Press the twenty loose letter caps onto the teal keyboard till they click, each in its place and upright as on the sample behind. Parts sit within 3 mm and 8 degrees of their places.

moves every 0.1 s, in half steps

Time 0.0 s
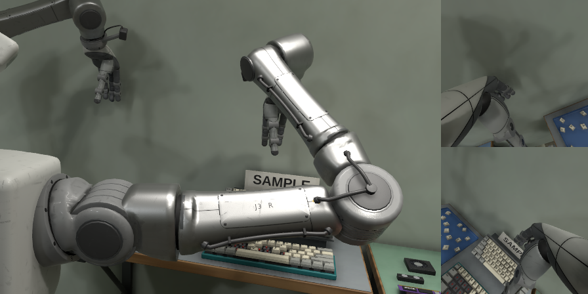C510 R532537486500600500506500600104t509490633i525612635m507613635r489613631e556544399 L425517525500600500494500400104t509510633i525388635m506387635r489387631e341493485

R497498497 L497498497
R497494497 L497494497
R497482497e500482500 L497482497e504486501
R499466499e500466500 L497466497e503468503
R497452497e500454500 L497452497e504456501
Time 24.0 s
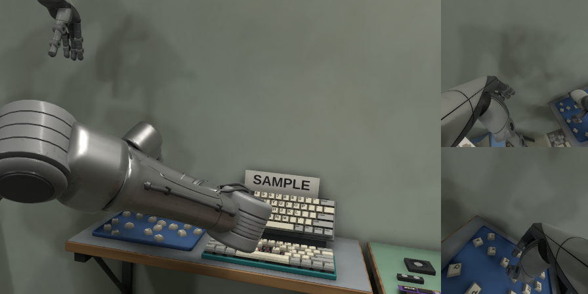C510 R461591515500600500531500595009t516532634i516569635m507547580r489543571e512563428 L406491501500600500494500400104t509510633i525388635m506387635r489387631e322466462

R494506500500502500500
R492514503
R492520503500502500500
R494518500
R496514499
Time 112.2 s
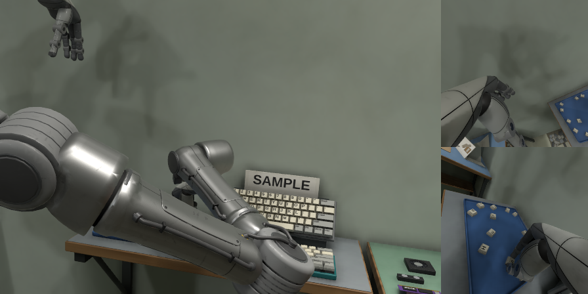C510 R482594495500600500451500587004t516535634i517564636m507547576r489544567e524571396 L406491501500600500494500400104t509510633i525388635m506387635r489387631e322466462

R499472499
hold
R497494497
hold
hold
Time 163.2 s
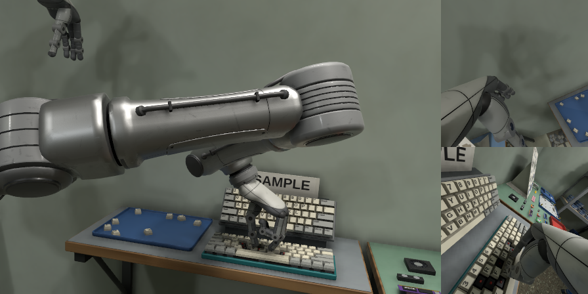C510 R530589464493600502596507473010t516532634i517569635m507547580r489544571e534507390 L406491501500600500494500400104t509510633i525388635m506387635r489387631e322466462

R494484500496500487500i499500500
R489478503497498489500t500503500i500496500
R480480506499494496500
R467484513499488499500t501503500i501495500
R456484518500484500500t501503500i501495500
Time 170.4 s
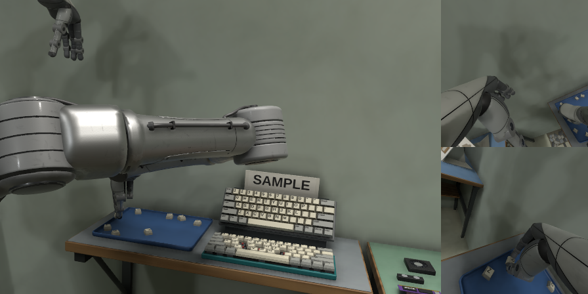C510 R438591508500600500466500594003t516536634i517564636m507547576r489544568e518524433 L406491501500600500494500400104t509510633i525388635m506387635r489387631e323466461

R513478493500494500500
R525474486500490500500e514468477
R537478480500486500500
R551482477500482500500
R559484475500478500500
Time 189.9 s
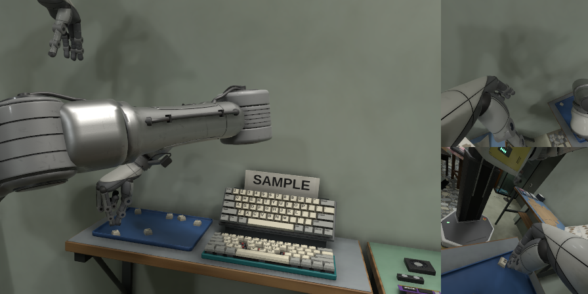C510 R440591490499600500412499453000t517543635i518556636m507547576r489544567e512516440 L406491501500600500494500400104t509510633i525388635m506387635r489387631e323466461

R504514484
R500512494
R499508504
R499502507
R500502508
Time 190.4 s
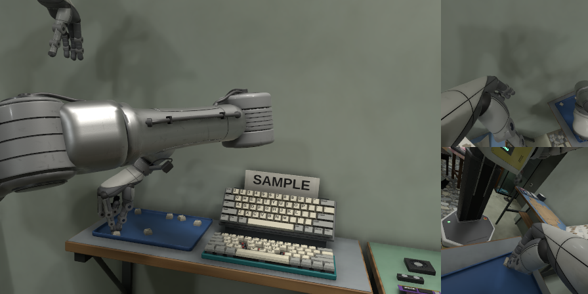C510 R441594489499600500412499453000t517544635i518557636m507547576r489544567e513518439 L406491501500600500494500400104t509510633i525388635m506387635r489387631e323466461

R500500508
R500494506
R500488503
R497482503t500500499i500499500m500500501r500500501
R494482506t499493499i499507500m500500503r500500503
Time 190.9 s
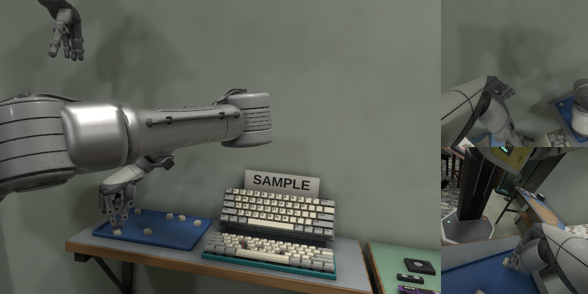C510 R441592491499600500412499453000t517543635i518557636m507547576r489544567e512517440 L406491501500600500494500400104t509510633i525388635m506387635r489387631e323466461

R494488506t498489499i498512499m500500504r500500504
Rt498490500i498512500
Ri499507500
hold
hold
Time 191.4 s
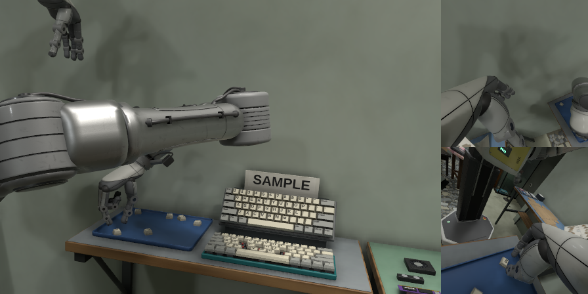C510 R441591492499600500412499453010t515532634i516569636m507547580r489544571e512517441 L406491501500600500494500400104t509510633i525388635m506387635r489387631e323466461

Ri500501500
R497500497
R499506493
R501514487
R500518489
R499518493
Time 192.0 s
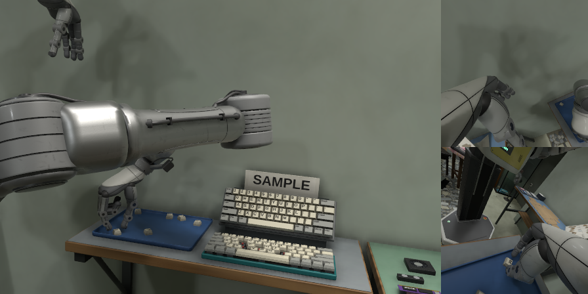C510 R441594491499600500412499453010t515532634i516569636m507547580r489544571e512518440 L406491501500600500494500400104t509510633i525388635m506387635r489387631e323466461

R499514496e493504510
R499510496e493502510
R497504497501498499500
hold
R499500499500500500500
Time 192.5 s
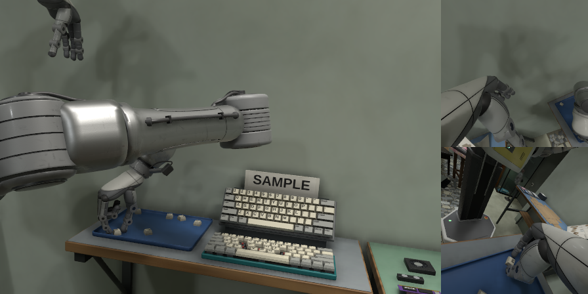C510 R441596490500600500412500453010t515532634i516569635m507547580r489544571e512519440 L406491501500600500494500400104t509510633i525388635m506387635r489387631e322466462

Rt500502500i500498500
Rt501505500i500495500
Rt500504499i500497499m500500499r500500499
Rt500504499i500496499m500500498r500500498
Rt500503499i500497499m500500497r500500497
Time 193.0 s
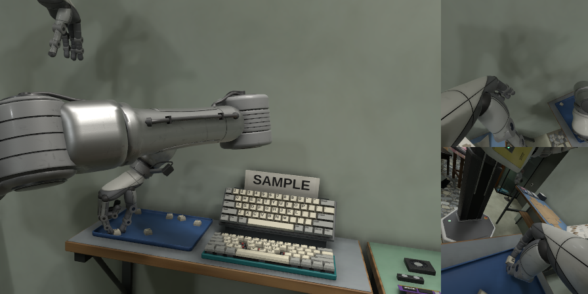C510 R441596490500600500412500453005t516536634i517566635m507548579r489544570e512519440 L406491501500600500494500400104t509510633i525388635m506387635r489387631e322466462

R497498497
R497496497
R499492499m500499499r500500499
R499484499
R497476497
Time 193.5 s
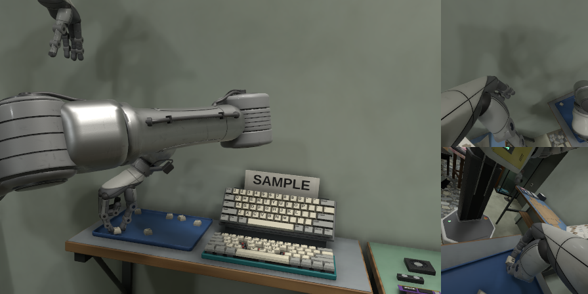C510 R441594490500600500412500453004t516536634i517565635m507547576r489544568e512518440 L406491501500600500494500400104t509510633i525388635m506387635r489387631e322466462

R497472497
R499480499
hold
hold
hold
R507488496500502500500
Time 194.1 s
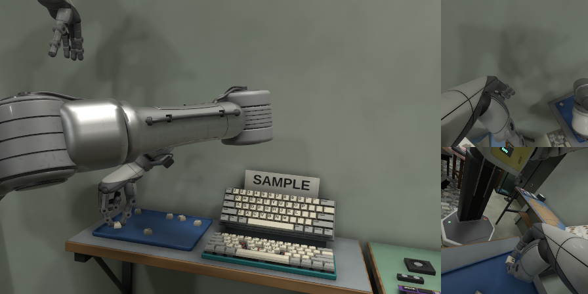C510 R441591490500600500412500453004t516536634i517565635m507547576r489544568e512517440 L406491501500600500494500400104t509510633i525388635m506387635r489387631e322466462

R518480493500504500500
R535476487500508500500
R550478482500512500500
R568480477500516500500e537480446
R582482475500518500500e538478439
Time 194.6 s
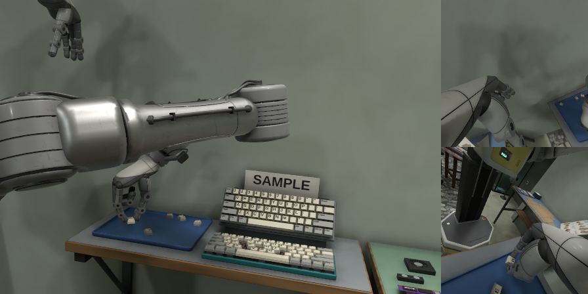C510 R452586487499600500408500461004t516536634i517565635m507547576r489544568e520513430 L406491501500600500494500400104t509510633i525388635m506387635r489387631e322465462

R593484472499522499500e540480429
R600488468499524499500e537480426
R610490466499526499500
R616490463500526500500
R620492462500526500500
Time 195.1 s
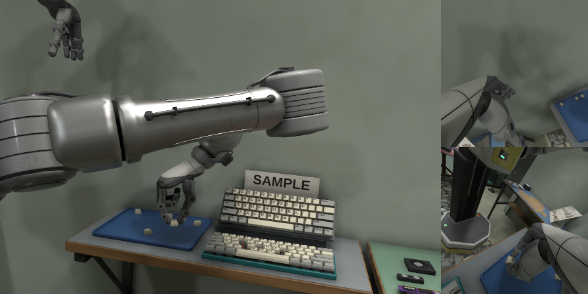C510 R481583479499600500402499483004t516536634i517565635m507547576r489544568e530507408 L406491501500600500494500400104t509510633i525388635m506387635r489387631e322466462

R622494463499528499500
R620498465499528499500
R617500465499526499500
R613502466499526499500
R606502468500526497500
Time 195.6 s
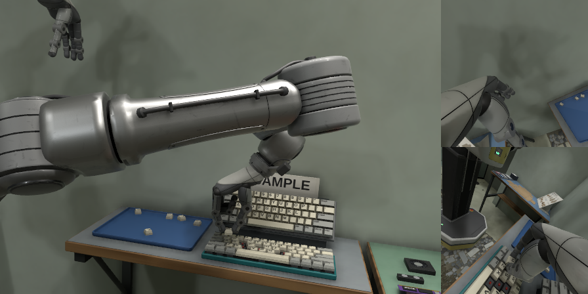C510 R513583470499600500400499508003t516536634i517565635m507547576r489544568e534503390 L406491501500600500494500400104t509510633i525388635m506387635r489387631e322466462

R596504469500522497500
R588506472499520499500
R574510477500518500500
R559512480501514499500e500500503
R540514486500510497500
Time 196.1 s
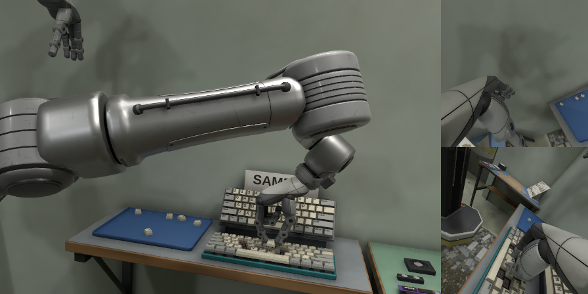C510 R536586463499600500403499526003t516536634i517565635m507547576r489544568e534503385 L406491501500600500494500400104t509510633i525388635m506387635r489387631e322466462

R524514490
R510510493499502499500
hold
hold
hold
hold
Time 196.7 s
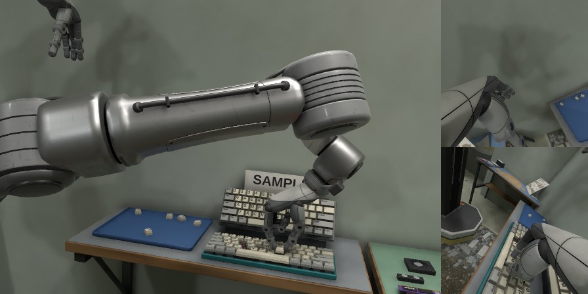C510 R539589462500600500404500528003t516536634i517565635m507547576r489544568e534503386 L406491501500600500494500400104t509510633i525388635m506387635r489387631e322466462

R497498500
R497500500
R499502499
R497502497t500502500i500499500
Rt500501500
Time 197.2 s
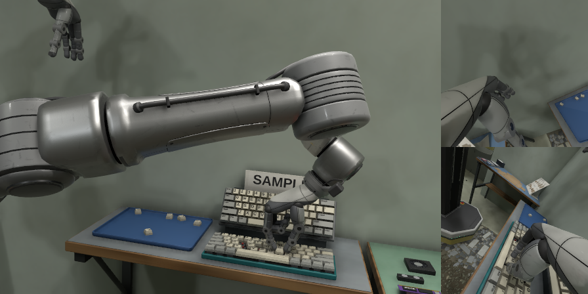C510 R539589462500600499404500528003t516536634i517565635m507547576r489544568e534503386 L406491501500600500494500400104t509510633i525388635m506387635r489387631e322466462

Rt500499500i500501500
R499498499
Rt500499500i500501500
Rt500499500i500502500
Rt500498500
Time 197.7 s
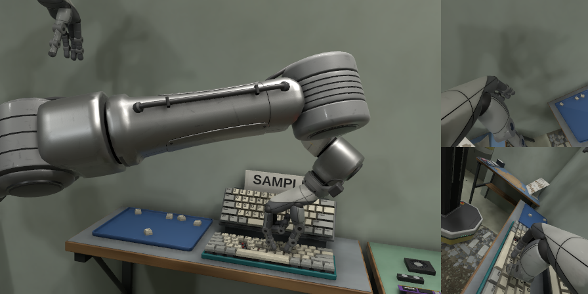C510 R539589462500600500404500528006t516534634i517566635m507547576r489544568e534503386 L406491501500600500494500400104t509510633i525388635m506387635r489387631e322466462

Ri500503500
Ri499502500
R500492497500500497500i499502500
R503486497500500494500
R513486493499500490500m500500501r500500501
R520492492497500489500t500499500m500500502r500500502
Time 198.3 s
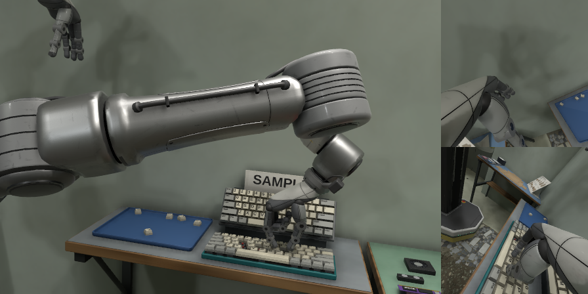C510 R541588462504600499404504528008t516533634i516569635m507547577r489544568e534502385 L406491501500600500494500400104t509510633i525388635m506387635r489387631e322466462

R514498492497500492500m500500502r500500503
R504502496t500499500m500500502
R500504497i500501500m500500502
R499504499t500499500r500500501
R499504499
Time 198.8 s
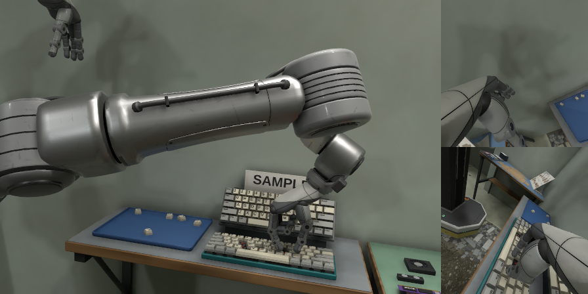C510 R543589461507600498404508528010t516532634i516570635m507547580r489544571e534503385 L406491501500600500494500400104t509510633i525388635m506387635r489387631e322466462

R497504497
R497504497
Ri500501501
hold
hold
R500494497503500508500i499502501
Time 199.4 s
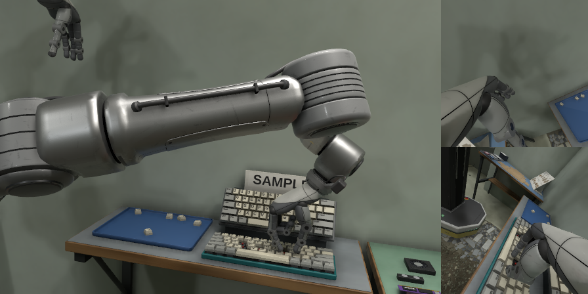C510 R543589461507600498404507528010t515531634i517569635m507547580r489544571e534503385 L406491501500600500494500400104t509510633i525388635m506387635r489387631e322466462

R500484497504500516500t500501501i499500501
R497480500503502511500t500504500i500495500
R490480504501506504500t501505500i501492499
R480482508500510500500t501505500i501493500
R470484516500514500500t501504500i501494500
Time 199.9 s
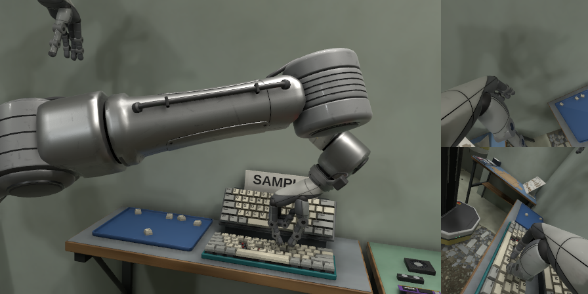C510 R541585463500600500406500533001t516537634i517562636m507547580r489544571e534502385 L406491501500600500494500400104t509510633i525388635m506387635r489387631e322466462

R463488523500516500500t501504500i501495500
R458490528500520500500t501504500i501494499
R450490532501526499500t501504500
R445490535501528499500t501504500i500497500
R439490541503530500500t501504500
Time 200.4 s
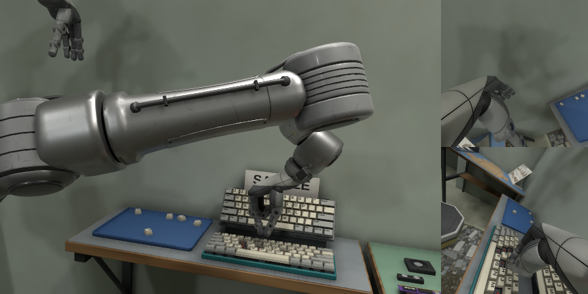C510 R528583472500600499415501553000t517542635i518557636m507547580r489544571e534501383 L406491501500600500494500400104t509510633i525388635m506387635r489387631e322466462

R435494545501534501500t500501500
R433496549501536501500t501504499i501496499m500500499r500500498
R431498552501536499500i501495499m500500497r500500497
R429498557501538499500
R426498559503538500500m500500498r500500498
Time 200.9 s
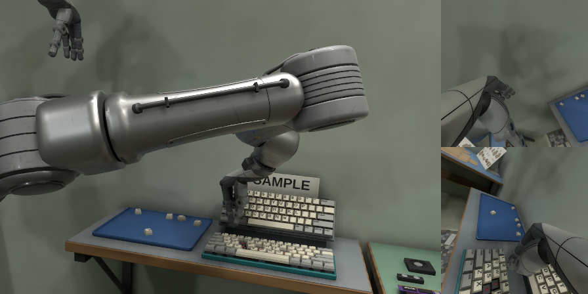C510 R511583486500600498437501578000t517542635i518555636m507547577r489544569e534501386 L406491501500600500494500400104t509510633i525388635m506387635r489387631e322466462

R425500561503538500500e496508547
R426502562503538500500m500500499
R426502565503538500500
R428504564503538500500
R433504564504536499500
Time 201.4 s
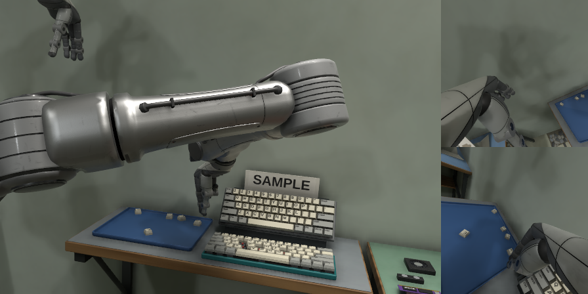C510 R492584503499600499467501595000t517542635i518555636m507547576r489544568e532505400 L406491501500600500494500400104t509510633i525388635m506387635r489387631e322466462

R436506561504534499500
R442508558503532500500
R446510554501530499500
R452510551501528499500
R456510544501524499500
